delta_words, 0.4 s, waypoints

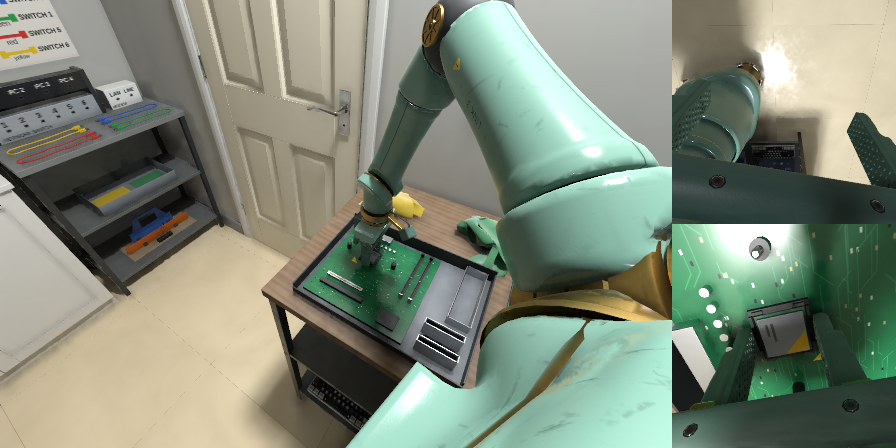R 87 535 467, 0 100 0, -54 0 -84, 46. L -487 348 -322, -1 100 0, -69 -1 73, 110. Base. Head -43 43. Camera 566, 0 68 73, 100 0 0

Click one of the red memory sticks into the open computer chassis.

R right 10 up 57 near 2 ccw 5 close 1 B500500500
